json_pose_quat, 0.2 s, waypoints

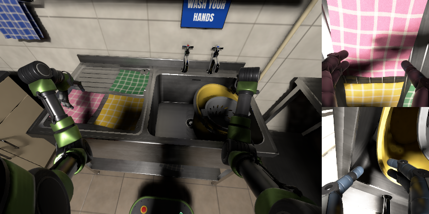R 759 -403 932, 40 -2 -91, -46 86 -22, 46, tips 0 -32 145, 12 31 147, -12 31 147. L 576 501 965, 5 0 -100, 99 -15 5, 104, tips 0 61 146, 12 -60 147, -12 -60 147. Camera 110 7 1513, 62 5 -78, 9 -100 0
{"right": {"position": [0.759, -0.403, 0.932], "rotation": [0.197, -0.257, 0.944, -0.062], "gripper": 0.046, "thumb": [0.000, -0.032, 0.145], "index": [0.012, 0.031, 0.147], "middle": [-0.012, 0.031, 0.147]}, "left": {"position": [0.576, 0.501, 0.965], "rotation": [0.016, 0.757, 0.653, 0.017], "gripper": 0.104, "thumb": [0.000, 0.061, 0.146], "index": [0.012, -0.060, 0.147], "middle": [-0.012, -0.060, 0.147]}}

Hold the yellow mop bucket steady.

{"right": {"position": [0.765, -0.404, 0.880], "rotation": [0.198, -0.255, 0.944, -0.063], "thumb": [0.000, -0.033, 0.146]}, "left": {"position": [0.578, 0.517, 0.921], "rotation": [-0.001, 0.743, 0.670, 0.001]}}
